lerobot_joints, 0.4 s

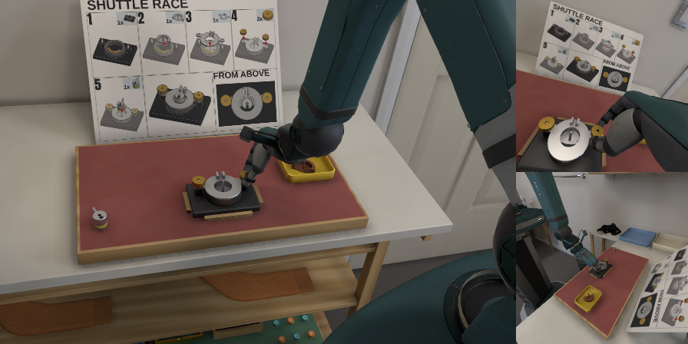R joints 8 47 121 -31 35, 587 -44 78, 23 32 -92, 81 -58 1, 9, tips 14 29 124, 15 62 125, 7 45 63. Torso joints 716. Base. Camera -46 398 689, 63 -47 -62, -53 -84 9
{"j1.pos": 8.2, "j2.pos": 47.2, "j3.pos": 121.2, "j4.pos": -31.4, "j5.pos": 35.2, "grip.pos": 9, "thumb_x.pos": 14.3, "thumb_y.pos": 29.4, "thumb_z.pos": 124.3, "index_x.pos": 15.3, "index_y.pos": 61.9, "index_z.pos": 125.3, "middle_x.pos": 6.8, "middle_y.pos": 44.7, "middle_z.pos": 63.2, "t1.pos": 716.2, "forward.pos": 0.0, "left.pos": 0.0, "turn_left.pos": 0.0}

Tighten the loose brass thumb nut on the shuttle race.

{"j1.pos": 8.2, "j2.pos": 46.5, "j3.pos": 121.5, "j4.pos": -31.1, "j5.pos": 35.0, "grip.pos": 0, "thumb_x.pos": 17.8, "thumb_y.pos": 44.6, "thumb_z.pos": 120.1, "index_x.pos": 17.4, "index_y.pos": 47.7, "index_z.pos": 120.4, "middle_x.pos": 6.8, "middle_y.pos": 44.5, "middle_z.pos": 63.7, "t1.pos": 716.2, "forward.pos": 0.0, "left.pos": 0.0, "turn_left.pos": 0.0}
